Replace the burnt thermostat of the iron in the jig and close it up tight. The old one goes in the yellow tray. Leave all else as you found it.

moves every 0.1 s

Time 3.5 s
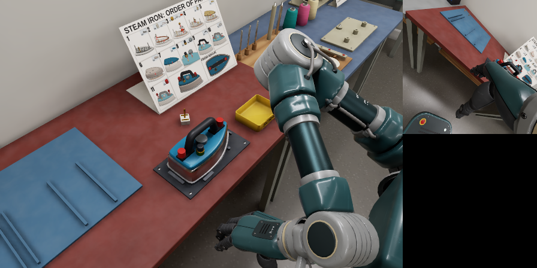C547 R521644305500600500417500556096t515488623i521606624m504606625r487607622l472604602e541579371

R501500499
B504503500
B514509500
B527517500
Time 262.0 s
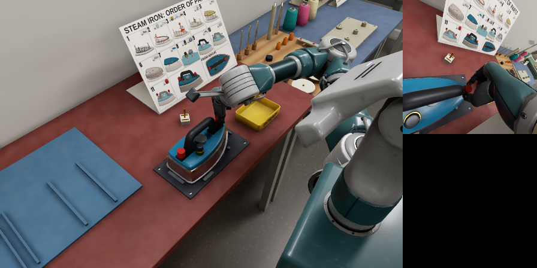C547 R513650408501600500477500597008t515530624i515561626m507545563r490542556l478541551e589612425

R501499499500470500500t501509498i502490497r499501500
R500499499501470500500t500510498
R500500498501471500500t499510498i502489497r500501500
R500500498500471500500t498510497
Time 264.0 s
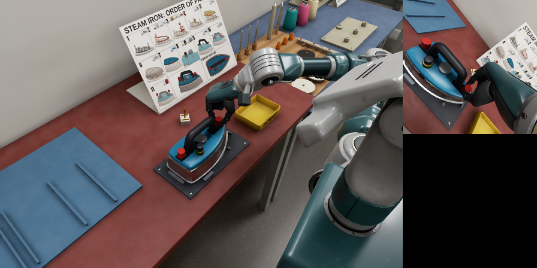C547 R513650408500600502408499540008t516530624i516561626m507545563r490543556l478542551e615616417

R501499499
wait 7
R500500498
hold
hold
hold
hold
hold
Rt500505499i501494498
Rt500501500i500499500
Rt500499500i500501500
Rt500498500i500501500
Rt500498500i500502500
Rt500497500i500502500
Rt500495500i500508499m500500502r500499502l500499502
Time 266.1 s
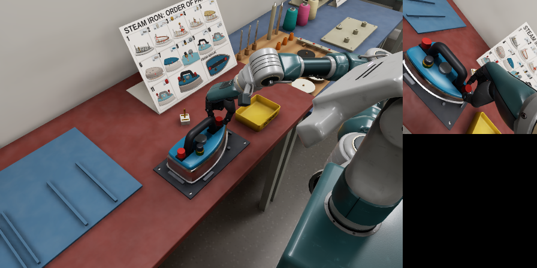C547 R513650408500600502408499540012t516527624i516564626m507545563r490543556l478542551e615616417

Rt499497500i499506499m500499507r500500504l500498505
Rt499499500m500500506r500499503l500499504
Ri499500500m499500506r500498506
Ri500499500m499499505l500500502
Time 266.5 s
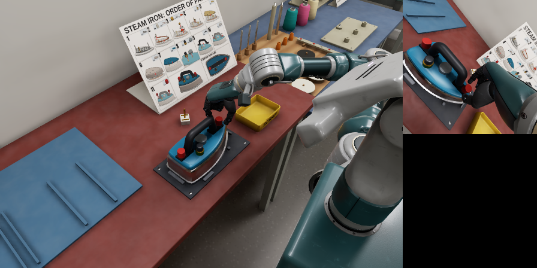C547 R513650408500600502408499539018t515524625i515570625m507544569r490541561l478540555e615616417

Rr500499504
Rm500500502r500500502
Rm500500502r500500502l501500502
hold
hold
Rl500499501
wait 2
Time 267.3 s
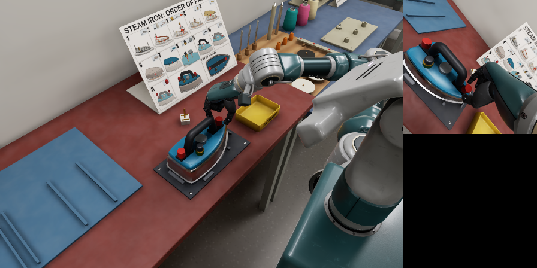C547 R513650408500600502408499539017t515524625i515569626m506543574r490540566l479539559e615616417

hold
R500499499500504500500
R500499499500514500500
R500499498500521500500
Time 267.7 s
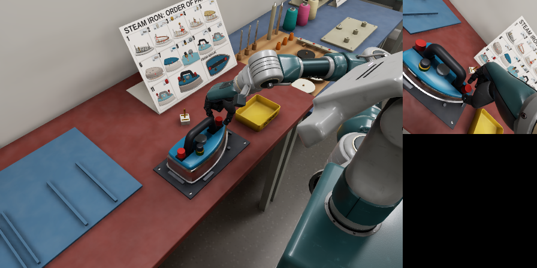C547 R513650408500600501414499552017t515524625i515569626m506543574r490540566l478539559e613616418

R500500498500523500500
R500500499500523500500
R500499499501523500500
R500499498501523500500
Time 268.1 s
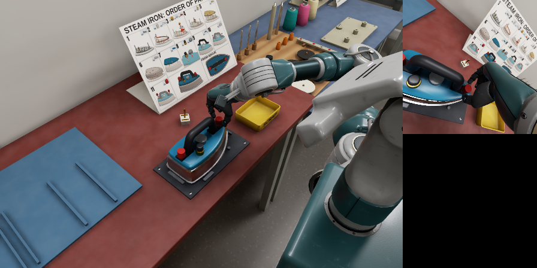C547 R513650408500600502437499578017t515524625i515569626m506543574r490540566l478539559e605616421

R500499498500523500500
R500500498500523500500
R500500499500523500500
R500499499500522499500
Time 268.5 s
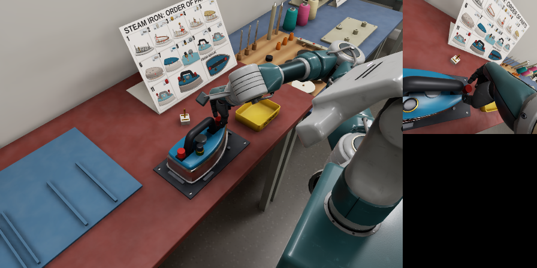C547 R513650408500600501467499595017t515524625i515569626m506543574r490540566l478539559e594615424

R500499499500522499500
R500500498500519500500
R500500498500510500500
hold
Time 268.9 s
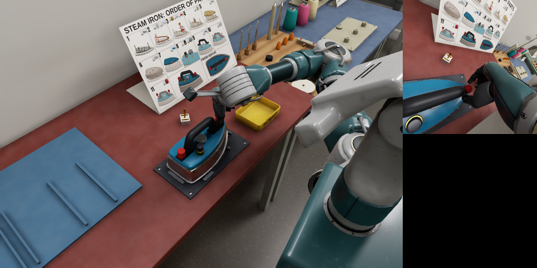C547 R513650408501600500488500599017t515524625i515569626m506543574r490540566l478539559e585615426

hold
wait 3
R501499499
hold
hold
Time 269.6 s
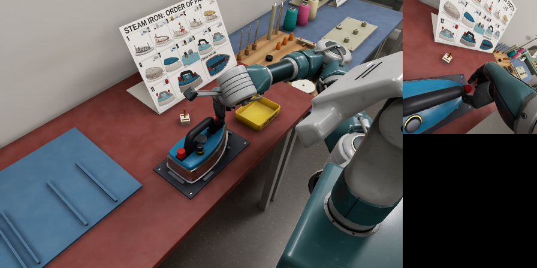C547 R513650408501600500488500599017t515524625i515569626m506543574r490540566l478539559e585615426

hold
Rt500505500i500495500
hold
Rt500505500i500494500
Rt500505500i500494500
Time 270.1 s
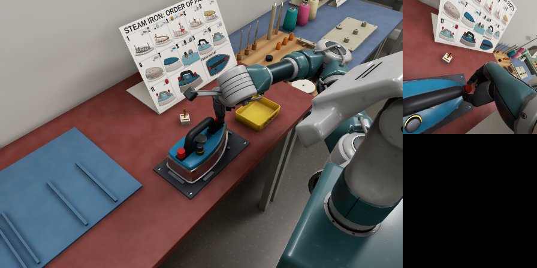C547 R513650408501600500488500599010t515529625i515564626m506543574r490540566l478539559e585615426

Rt500500499i500494500
Rt500502499i500497499
Rt501506498i501494498m500500499r500500499
R500500498t501511498i502491497m500500497r500500497l501500498
hold
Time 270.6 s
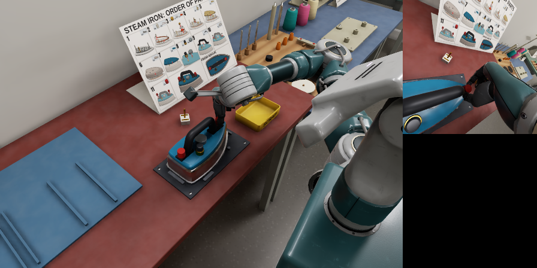C547 R513650408501600501488500599007t515530624i516561626m506543573r490540564l479539558e585615426

Rm500500497r500500497l501501497
Rm500500497r500500497
Ri501491497m500500497r500500497l501500498
Rm500500497r500500497l500500498
hold
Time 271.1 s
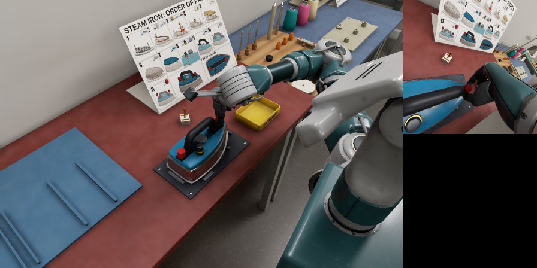C547 R513650408501600500488500599007t515530625i516561625m506543568r490540560l479540554e585615426

Rm500500497r500501497l500500498
hold
Rm500500497l500501498
Rm500500497r499501498
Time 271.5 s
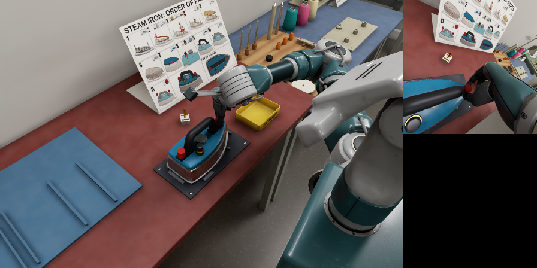C547 R513650408501600500488500599007t515530625i516561625m506544565r490541558l479540552e585615426

hold
Rm500501498r499501499l500501499
hold
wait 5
R500500499500496500500
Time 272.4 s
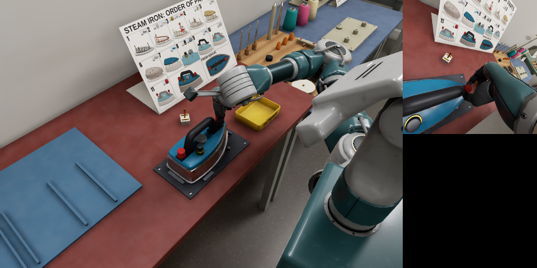C547 R513650408501600500488500599008t515530625i516561625m506545562r490542556l478541551e585615426

R500500499500484500500
R501499499501473500500
R501499499501470500500
R500500498500471500500
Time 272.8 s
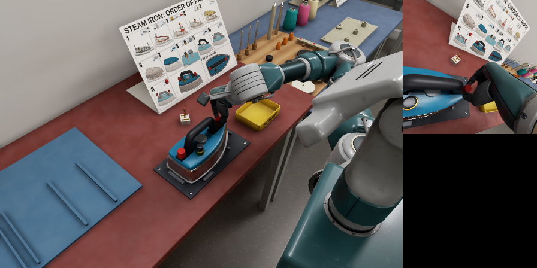C547 R513650408501600501456499590008t516530625i516561625m506545562r490542556l478541551e596615424

R500500498500471500500
R501499499500471500500
R501499499500471500500
R500500498500470501500
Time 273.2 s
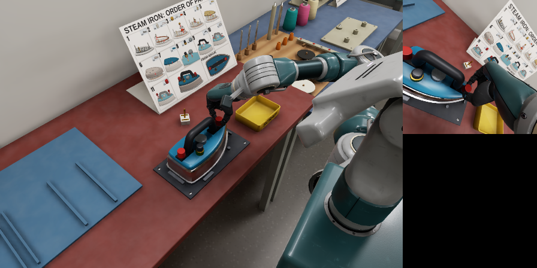C547 R513650408501600502422500563008t516530625i516562625m506545562r490542556l478541551e609617420

R500500499500471501500
R501499499500482501500
hold
R500500499500499500500t499507498i501492498r500501500
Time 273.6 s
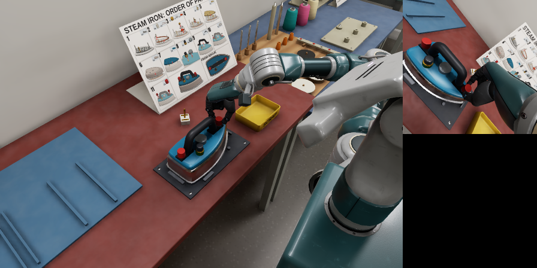C547 R513650408500600502408499540008t516531625i516562625m506545562r490542556l478541551e615617417

Rt499504499i501495499m500500502r500501501l500500501
Rm500500503r500500502l501499502
Rm500500504r500499503
R500499499l501499502
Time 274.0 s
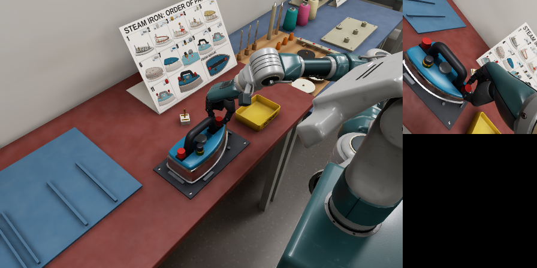C547 R513650408500600502408499539008t516530625i516562626m506544566r490542559l479540553e615617417

hold
R500499498
R500498498m500499501r500500501l500500501
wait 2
R500498499
hold
R500499498t499506498i500493498
Rt499507498r500500499l500500499
Ri501493498m500501499
R500499499l500501499
Rr500500499
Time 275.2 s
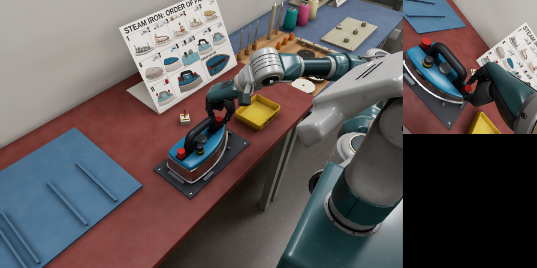C547 R513650408500600502408499539008t515530624i516562626m507544567r490542560l478541554e615617417

hold
Ri501492498m500500499
Rl501500499
Rr500501499
Rt501506498i501494498
R501499499t500505499i500495499m500500501l500500501
Rr500499501
Rm500500502r500499502
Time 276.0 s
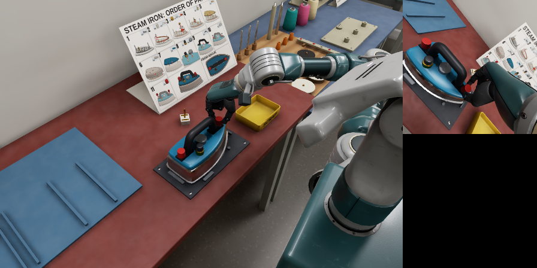C547 R513650408500600502408499539008t515530624i515562626m507544566r490542559l478541554e615617417

hold
R500500499
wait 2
Ri501496499l500499501
Rt500502499i500498499
Rt500499500i500501500l500501500
Rt500499500l500501499
Rt500498500i500502500
Rt500498500i500502500
Rt500496500i499504500
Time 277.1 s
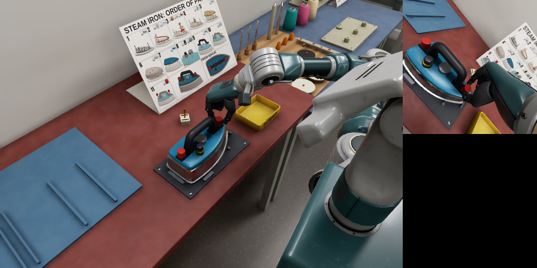C547 R513650409500600502408499539012t515527624i515564626m507544568r490541560l478541554e615617417

Ri500506500m500500502r500500502l501499502
Rt500498500m500499504r500498503l501499504
Ri500502500r500499504
Rm500499503r500499503l500499503
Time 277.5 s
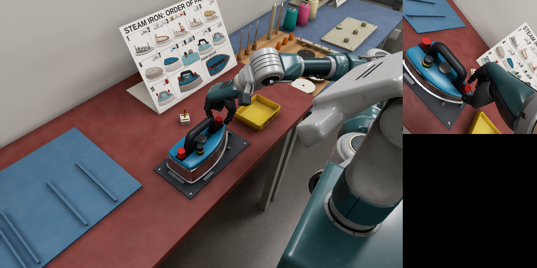C547 R513650409500600502408499539017t515524625i515569626m507544571r490540563l479540557e615617417

Rm500500502
Rm500500502r500500502
Rt500501500l500500501
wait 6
Rt500504500i500494500
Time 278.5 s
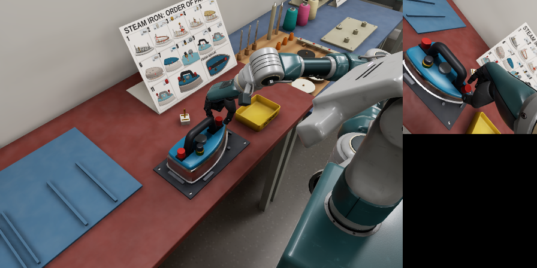C547 R513650408500600502408499539016t515525624i515569626m507543574r490540566l479539560e615617417

Rt499505500i500493500
Rt499505500i500492499
Rt500505500i501492500
Rt500501500i500497500
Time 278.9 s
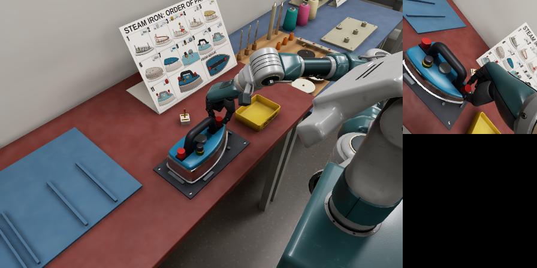C547 R513650409500600502408499539008t515529625i515562627m507543574r490540566l479539560e615617417

Rt501504499i501494498r500500499l500500499
Rt501508497i502491496m500500497r500500497l501500497
hold
Rt501510497i502490497m500500497r500500497l501500497
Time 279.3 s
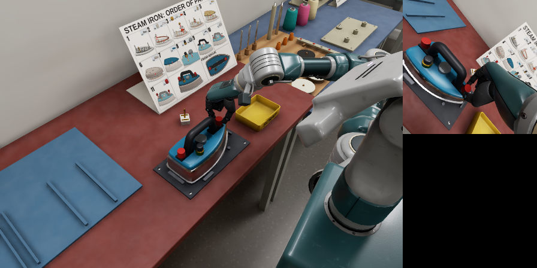C547 R513650409500600502408499539007t515530624i516561625m507543571r490540563l479539557e615617417

Rm500500497r500500497
Rm500500497r500500497l500500498
Ri501489497m500500497r500500497l500500498
Rm500500497r500500497l500501498
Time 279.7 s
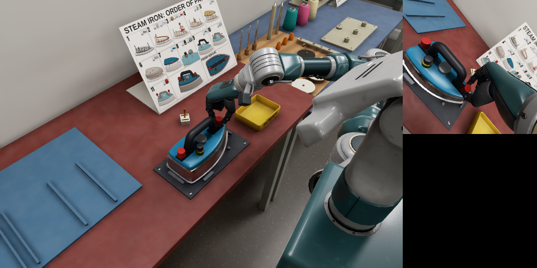C547 R513650409500600502408499540007t515530624i516561626m507544567r490540560l479539554e615617417

Rm500500497r500501497l500501498
Rm500500497l500501498
hold
Rt501510498m500501498r500501499l500501499
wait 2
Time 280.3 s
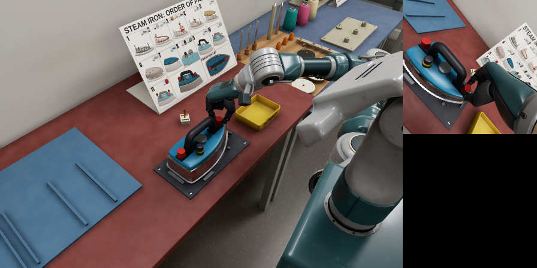C547 R513650409500600502408499539007t515530624i515561626m507545563r490542556l478542551e615617417

Rr499501499l500501499
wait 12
Rt500506498i501493498r500501500
Rt500502500i500498500r500501500
Rt500499500i500501500r500499500
Rt500499500i500501500r500499500
Rt500498500i500502500
Rt501498500i500502500
hold
Rt501500500i499502500m500500502r500499502l500499501
Rt500501500m500499505r500499506l501497503
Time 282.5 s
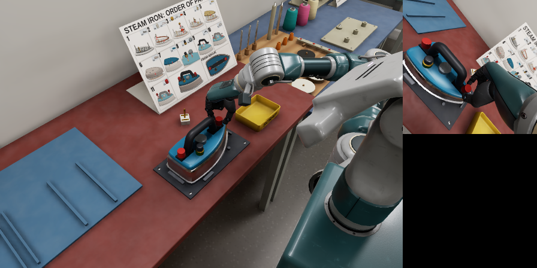C547 R513650408500600502408499539013t515527625i515565626m507544564r490541557l478541551e615617417

Ri500501499m500499504l500498504
Ri500500499m499499507l501498504
Rr500500502l501499505
Rt500501500m499500505r500500502
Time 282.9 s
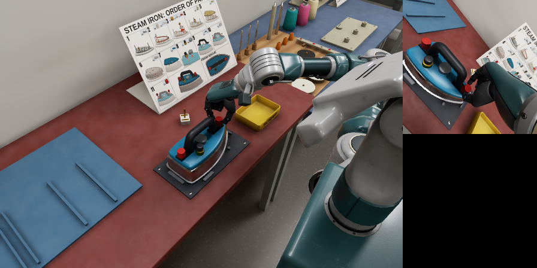C547 R513650408500600502408499539012t515528625i515566625m506543572r490540563l479539557e615617417

Ri500499500m500500502r500500502l500501503
Rm500501502r500500502l500500501
Rr500500502l500500501
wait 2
R500499499500504500500
